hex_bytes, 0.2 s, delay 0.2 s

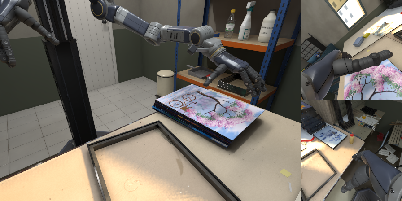R -303 91 447, 50 86 -11, -58 24 -78, 96, tips 15 -12 123, 21 106 124, 4 106 125, -13 107 122, -28 104 102. L 284 257 517, 20 95 -23, -62 31 72, 82, tips 117 -9 61, 21 -106 124, 4 -106 125, -14 -121 117, -31 -111 97. Camera 396, -1 48 88, 100 2 0

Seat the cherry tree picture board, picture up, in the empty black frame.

79383C8C880080080000080080080080080080080080080080080080080080080080183F8D780080080024C800800800800800800800800800800800800800800800
